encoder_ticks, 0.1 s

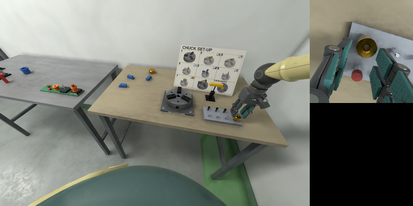R joints 138 6 33 101 -34 -49 15, 717 8 64, 0 0 -100, -52 85 0, 40. Torso joints 530. Base. Head 44 44. Camera 110 57 522, 52 50 -69, 69 -72 0
3622,2116,2423,3202,1657,1488,2220,40,530,0,0,2048,2546,2546

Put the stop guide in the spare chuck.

3621,2115,2422,3203,1657,1492,2221,40,530,0,0,2048,2546,2546
